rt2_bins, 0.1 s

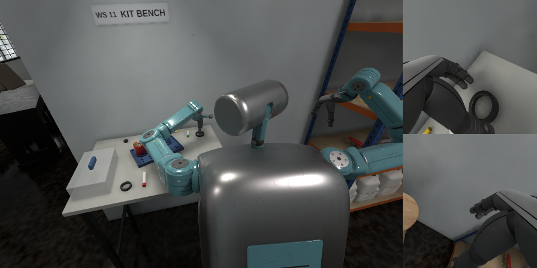R 415 -386 223, 0 0 -100, 100 0 0, 96, tips 15 -12 123, 21 106 124, 4 106 125. L 696 158 36, 0 0 -100, -100 8 0, 76, tips 15 -1 125, 24 -92 125, 7 -92 126. Base. Camera -272 187 616, 85 -3 -53, -6 -100 -4

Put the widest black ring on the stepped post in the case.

0 128 128 128 128 128 128 0 128 128 128 128 128 128 128 128 128 128 128 126 128 128 128 71 128 128 128 128 127 128 128 126 127 128 128 128
